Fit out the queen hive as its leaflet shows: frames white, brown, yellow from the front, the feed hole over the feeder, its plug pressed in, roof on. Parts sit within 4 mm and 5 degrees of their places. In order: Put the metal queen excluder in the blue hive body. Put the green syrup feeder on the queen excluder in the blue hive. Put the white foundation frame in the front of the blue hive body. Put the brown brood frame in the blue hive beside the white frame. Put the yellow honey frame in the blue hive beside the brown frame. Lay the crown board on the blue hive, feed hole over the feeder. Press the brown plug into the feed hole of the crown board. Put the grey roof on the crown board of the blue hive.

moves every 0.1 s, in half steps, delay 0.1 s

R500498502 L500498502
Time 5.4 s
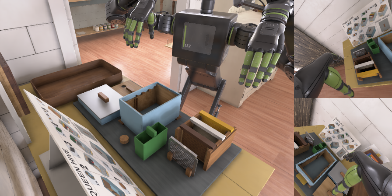C535 R492556422499600500446500416096t515488623i521606624m504606625r487607622l472604602e455544489 L567562368500600501553499585096t515512623i521394624m504394625r487393622l472396602e630571394

B501504495
B504515481
B509529462
B512541448
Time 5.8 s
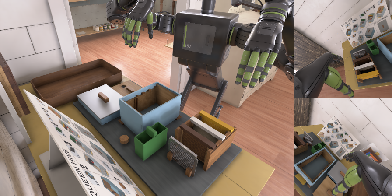C535 R490555423500600500443500418096t515488623i521606624m504606625r487607622l472604602e457544490 L564561366500600501556500583096t515512623i521394624m504394625r487393622l472396602e629571391

B514547441
R506498497 L506500497 B515548440
B514543445
B511534456
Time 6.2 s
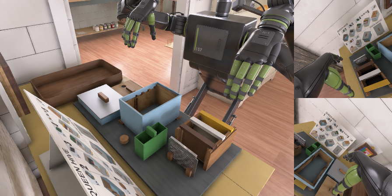C535 R491556420499600501430500429096t515488623i521606624m504606625r487607622l472604602e468544494 L553562351500600502570499572096t515512623i521394624m504394625r487393622l472396602e621571367

B506520473
hold
hold
hold
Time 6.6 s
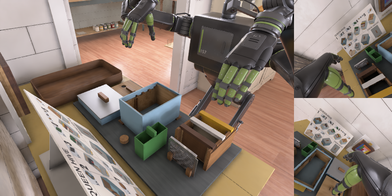C535 R489556420499600501425500434096t515488623i521606624m504606625r487607622l472604602e473544496 L547562348500600501574499567096t515512623i521394624m504394625r487393622l472396602e614570355

hold
hold
hold
hold
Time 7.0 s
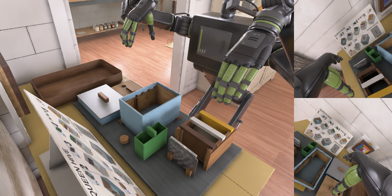C535 R490556421499600501425500434096t515488623i521606624m504606625r487607622l472604602e474544496 L547562348500600501574499567096t515512623i521394624m504394625r487393622l472396602e614571356

hold
hold
hold
Li501500500m501500500r500516501l500505502
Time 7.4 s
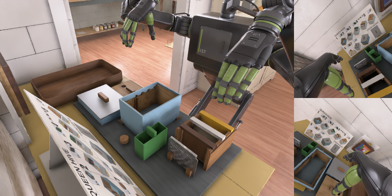C535 R489556421499600501425500434096t515488623i521606624m504606625r487607622l472604602e474544496 L547562348500600501574499567096t515512623i521394624m504394625r487393622l472396602e614571356

Li502500500r500543492l502529507
L500498502i502500500m502500500r502561465l506557491
Lr503545449l507557463
Lr502519460l504530455
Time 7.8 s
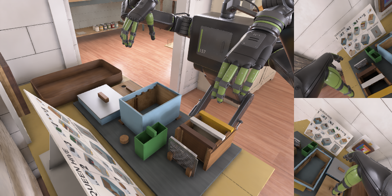C535 R489556421499600501425500434096t515488623i521606624m504606625r487607622l472604602e474544496 L547562348500600501574499567096t515512623i523395624m506394625r489452598l476445601e614571356

Ll500506469
Ll500498489
Lr500499496l501499496
hold
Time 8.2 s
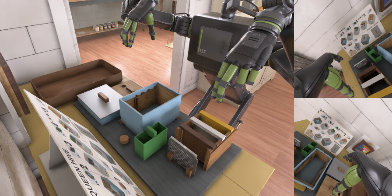C535 R489556421499600501425500434096t515488623i521606624m504606625r487607622l472604602e474544496 L547562348500600501574499567096t515512623i523394624m506394625r490460569l478461561e614571356

Ri501500500m501500500r500484501l500495502 Lr500500498
Ri502500500r500456492l502471507 Lr500500499
Ri502500500m502500500r502439465l506443491
Rr503455448l507443463
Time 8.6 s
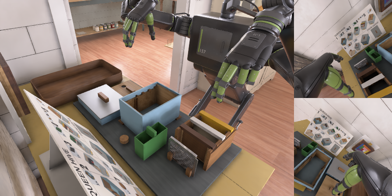C535 R489556421499600501425500434096t515488623i523605624m505606625r487571618l473583609e474544496 L547562348500600501574499567096t515512623i523394624m506394625r490460567l479461560e614571356

Rl504470455
Rl500494469
Rl500502489
Rr500501496l501501496
